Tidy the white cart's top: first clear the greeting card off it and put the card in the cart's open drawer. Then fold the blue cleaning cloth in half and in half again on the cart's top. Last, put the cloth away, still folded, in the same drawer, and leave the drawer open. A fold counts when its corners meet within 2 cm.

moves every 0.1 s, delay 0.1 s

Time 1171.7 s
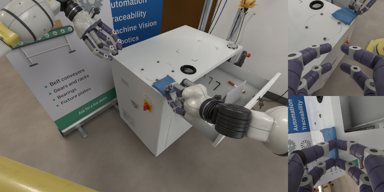C546 R537633384466546582516589457000t529491733i529510733m471510735r471486737e674591270 L459605438568571480471500404022t530524734i529476735m471476735r471524735e348574354

R511506502504500501500e494567469
R509506502504500501500e492557472
R502504501505499501500e489550476
R498502500505499501500e487545479
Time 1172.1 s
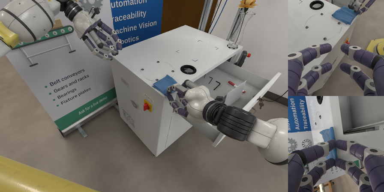C546 R539634384464543583516590460000t529491733i529510733m471510735r471486737e672614259 L459605438568571480471500404022t530524734i529476735m471476735r471524735e348574354

R500502500504500501500e486543479
R503502500504500501500e485542478
R505504500504500502500e486541475
R505507499507498503500e487544464
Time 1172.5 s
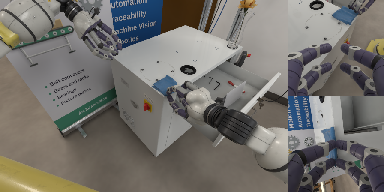C546 R539634383462539584516592464000t529491733i529510733m471510735r471486737e668630251 L459605438568570480471500404022t530524734i529476735m471476735r471524735e348574354

R504508498511495505500e488545454
R503509498511494505500e491538456
R503507498509496504500e493526468
R502504499506499503500
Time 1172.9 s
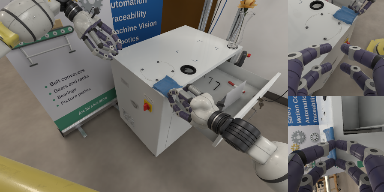C546 R540636383454528584513596475000t529491733i529510733m471510735r471486737e664645237 L459605438568571480471500404022t530524734i529476735m471476735r471524735e348574354

hold
hold
R499501501500500500500
hold
